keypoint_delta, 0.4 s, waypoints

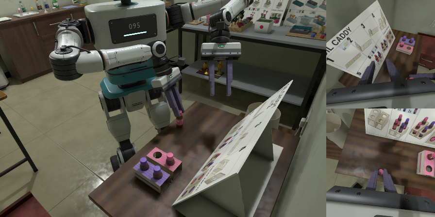R 40 507 693, 31 93 -22, -57 0 -82, 19. L 176 379 622, -6 74 -67, -100 0 9, 42. Camera 582, -3 58 82, 100 5 0

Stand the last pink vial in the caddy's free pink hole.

R493444483490500485510501514 L500500499499501500499501500
